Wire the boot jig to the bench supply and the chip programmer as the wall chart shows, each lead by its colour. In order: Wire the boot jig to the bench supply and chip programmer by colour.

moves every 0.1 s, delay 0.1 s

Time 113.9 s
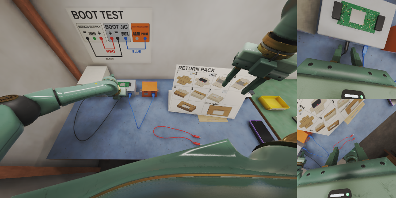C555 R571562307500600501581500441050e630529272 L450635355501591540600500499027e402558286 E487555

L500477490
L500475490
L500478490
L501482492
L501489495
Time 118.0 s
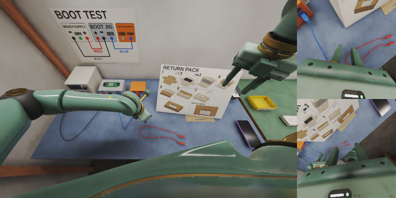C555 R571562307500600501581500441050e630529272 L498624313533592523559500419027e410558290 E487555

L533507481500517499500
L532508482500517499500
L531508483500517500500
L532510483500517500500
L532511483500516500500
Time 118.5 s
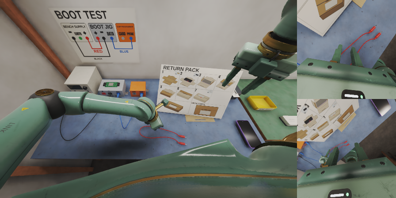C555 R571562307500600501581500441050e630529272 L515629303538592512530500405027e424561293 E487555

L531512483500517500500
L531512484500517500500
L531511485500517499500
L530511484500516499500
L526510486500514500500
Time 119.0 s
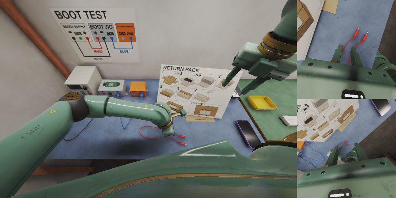C555 R571562307500600501581500441050e630529272 L532635295540592499499499400027e440566292 E487555

L522508488500512500500
L517505492500509500500
L512503494500506500500
L506501497
hold
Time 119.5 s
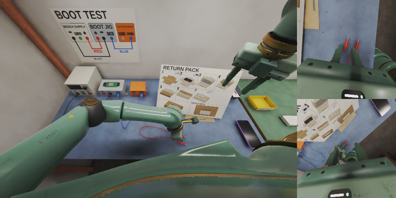C555 R571562307500600501581500441050e630529272 L543639289539592490478499402027e453569289 E487555

hold
hold
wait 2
L500500500500501500500
hold
hold
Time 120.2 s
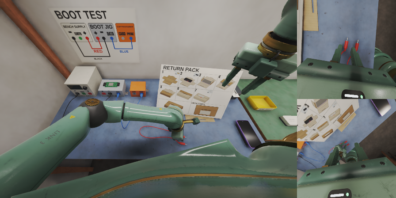C555 R571562307500600501581500441050e630529272 L543639289539592490477499403027e453569289 E487555

L500501500
L500504500
L501507500
L502508499
L502509500
L502509501
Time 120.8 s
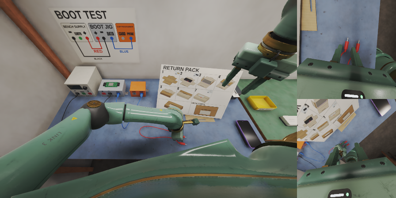C555 R571562307500600501581500441050e630529272 L544643289539592490477499403027e454571287 E487555

L502508500
L502506499
hold
hold
L500500500501500500472
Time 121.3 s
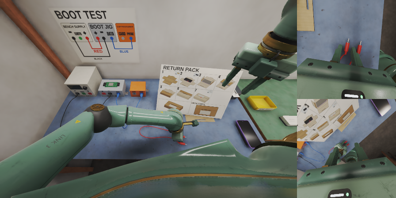C555 R571562307500600501581500441050e630529272 L545646289539592490477499403027e455573286 E487555

hold
hold
hold
hold
hold
L498495500
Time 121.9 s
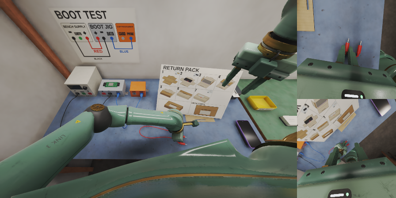C555 R571562307500600501581500441050e630529272 L545646289539592491477500403010e455573286 E487555

L497489501500499500500
L496483503
L494478504499499500500
L491473504499498500500
L488471505500497500500
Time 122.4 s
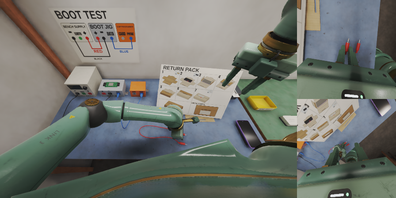C555 R571562307500600501581501441050e630529272 L542636291539592491480499402010e451567290 E487555

L486471508500496500500
L483475510499494500500e481480510
L479479511499492500500
L475482512500491500500
L473484512500490500500
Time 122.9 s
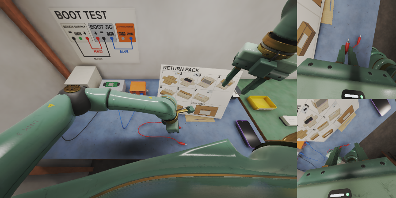C555 R571562307500600501581501441050e630529272 L532624296540591496492499400010e439558295 E487555

L470485513500489500500
L469486513500488500500
L470486513499488500500
L471486513499488501500
L471486513500489501500
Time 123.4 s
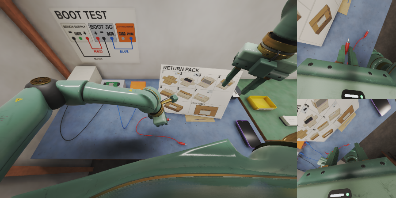C555 R571562307500600501581501441050e630529272 L517616303541591504512499401010e426553296 E487555

L471486512500489500500
L470487512500489500500
L468488512500488500500
L467488512500488501500
L467489510500489501500
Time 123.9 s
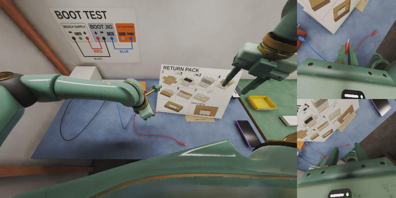C555 R571562307500600501581501441050e630529272 L499609310538591513535499406010e408545292 E487555

L468491509500489500500
L468492509500489500500
L467492509500488500500
L467492509500488500500
L467493509500489500500
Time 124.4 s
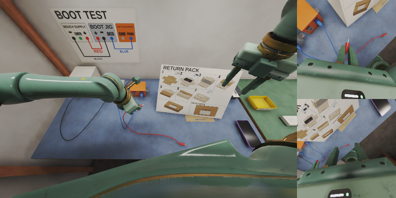C555 R571562307500600501581501441050e630529272 L482604315535591521554499416010e394540286 E487555

L466495509499489501500
L466496508499489501500
L466496508500489500500
L465496508500489500500
L465497508500489500500
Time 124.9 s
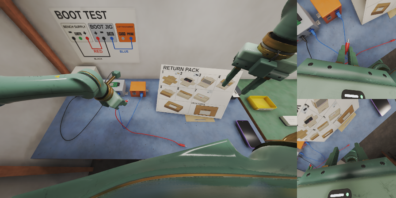C555 R571562307500600501581501441050e630529272 L465602320530592527569499427010e385538278 E487555

L464498508500489501500
L465499507500489501500
L465500507500489500500
L466502507500489500500
L467504508500489500500
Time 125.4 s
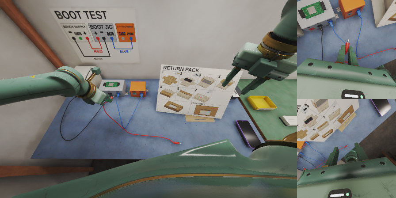C555 R571562307500600501581501441050e630529272 L445602325523592533583499445010e374537266 E487555

L468505508500490501500
L469506508500490501500
L469509509500490500500
L469511509501491500500
L470513509501491500500
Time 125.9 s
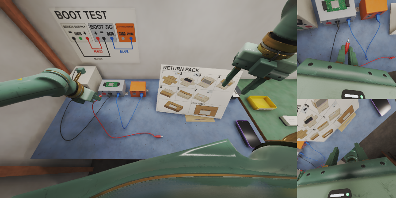C555 R571562307500600501581501441050e630529272 L428606330517592536592499461010e370539259 E487555

L471514509500491501500
L471516509500491501500
L471518510500491500500
L472519510500491500500
L472519510500492500500e501504501
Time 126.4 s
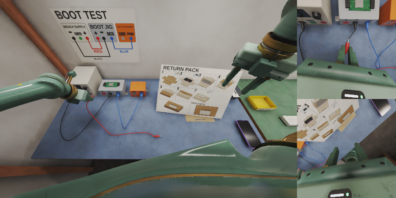C555 R571562307500600501581501441050e630529272 L412616335510592538597499477010e369543257 E487555

L472519510501492500500
L472519511501492501500
L473520511500492501500
L477521513500493500500
L481522517501494500500
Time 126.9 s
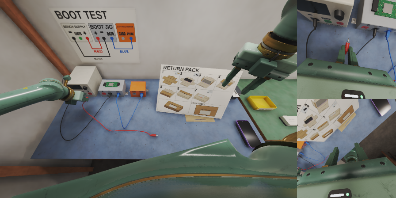C555 R571562307500600501581501441050e630529272 L398627341505592539600499491010e371547259 E487555

L485522520501495501500
L489519519500496501500
L493515517500497500500
L496511513
L498508510501499501500
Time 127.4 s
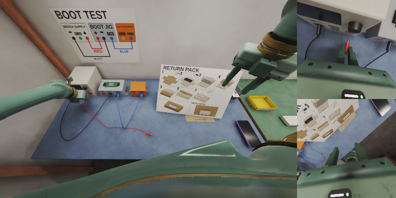C555 R571562307500600501581500441050e630529272 L393636350502592539600499497010e376552265 E487555

L500504505
hold
hold
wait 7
L500500501
L501499502
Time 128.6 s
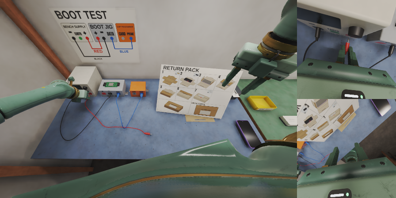C555 R571562307500600501581500441050e630529272 L393637352501592540600500498010e379554268 E487555

L502499502500500499500
L502499503
L501500504
L500500504
L500500504
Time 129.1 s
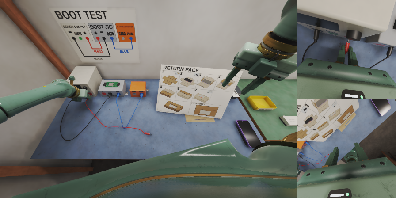C555 R571562307500600501581500441050e630529272 L393637354502592540600499498010e380554269 E487555

L501500504
L501499504
L501499503
L501499503
hold
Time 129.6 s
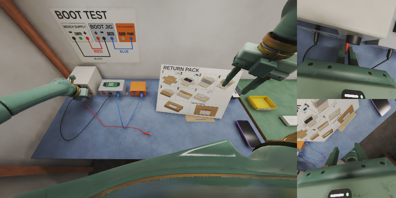C555 R571562307500600501581500441050e630529272 L393638356501592540600499498010e381555271 E487555

hold
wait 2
L501500502
L501500503
L501500504
L501500505
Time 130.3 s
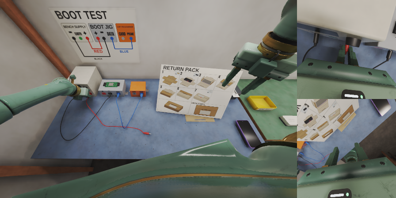C555 R571562307500600501581501441050e630529273 L393638357501592540600499498010e382555271 E487555

L501500506
L501499507
L501499507
L501499507
L501499506
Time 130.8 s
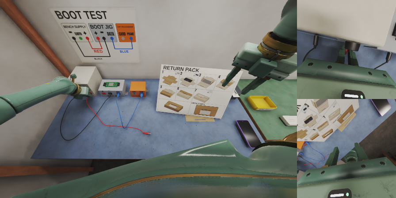C555 R571562307500600501581501441050e630529273 L393638358501592539600500498010e383556273 E487555

L501499507
hold
hold
L501499509
L501499510
hold
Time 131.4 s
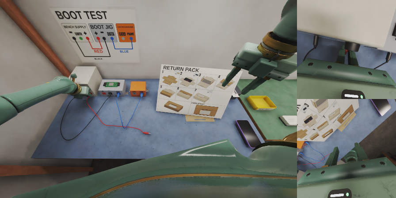C555 R571561307500600501581501441050e630529273 L393638359501592538600499498010e384556274 E487555

hold
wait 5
L501499509
L501499507
L501499505
L501499503
